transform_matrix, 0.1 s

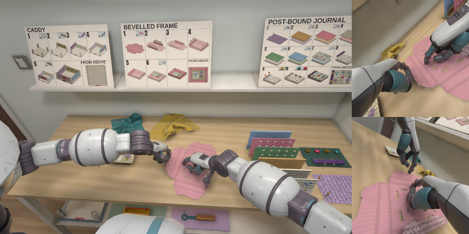R 605 -238 804, 7 9 -99, 72 68 11, 0, tips 44 96 117, 40 136 150, 7 50 80. L 602 -55 848, -15 6 -99, -95 26 16, 0, tips 45 -96 117, 38 -136 149, 8 -50 80. Base. Camera 35 -251 1653, 75 13 -65, 13 -99 -5
right matrix: -0.686 0.724 0.072 0.605 0.727 0.681 0.088 -0.238 0.015 0.113 -0.994 0.804; gripper: 0.000; thumb: 0.044 0.096 0.117; index: 0.040 0.136 0.150; middle: 0.007 0.050 0.080
left matrix: -0.265 -0.952 -0.152 0.602 -0.964 0.259 0.057 -0.055 -0.015 0.161 -0.987 0.848; gripper: 0.000; thumb: 0.045 -0.096 0.117; index: 0.038 -0.136 0.149; middle: 0.008 -0.050 0.080
base: 0.000 0.000 0.000

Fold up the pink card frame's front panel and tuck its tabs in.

right matrix: -0.696 0.718 0.019 0.602 0.718 0.695 0.026 -0.237 0.006 0.032 -0.999 0.789; index: 0.042 0.129 0.152
left matrix: -0.316 -0.935 -0.163 0.600 -0.949 0.311 0.055 -0.063 -0.001 0.172 -0.985 0.848; thumb: 0.045 -0.096 0.118; index: 0.054 -0.137 0.148
base: 0.000 0.000 0.001
